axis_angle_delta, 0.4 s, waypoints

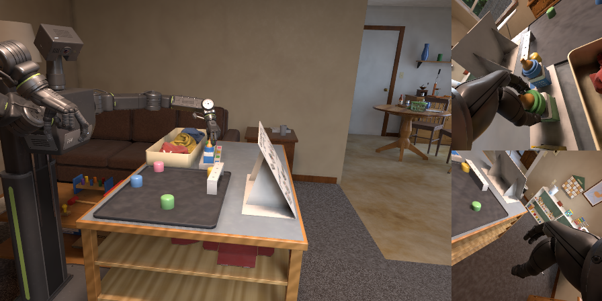R 384 -473 333, 0 0 -100, 96 29 0, 56, tips 13 5 105, 20 74 105, 5 74 105, -9 34 55, -18 33 50. L 600 413 108, 0 0 -100, -49 87 0, 42, tips 13 -8 104, 20 -63 105, 5 -62 105, -8 -36 47, -19 -35 42. Base. Camera 839 -1154 521, -10 96 -27, 99 11 4

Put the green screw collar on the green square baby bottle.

right position: 0.0 0.0 0.0; gripper: 5.6; thumb: 0.0 0.0 0.0; index: 0.0 0.0 0.0; ring: 0.0 0.0 0.0; little: 0.0 0.0 0.0
left position: 0.0 0.3 -0.2; rotation: 0.01 0.01 1.00 29.0; gripper: 4.7; thumb: 0.0 0.2 0.0; index: 0.0 -0.3 0.0; middle: 0.0 -0.3 0.0; ring: 0.0 0.1 0.1; little: 0.0 0.0 0.0
base: 0.0 0.0 0.0
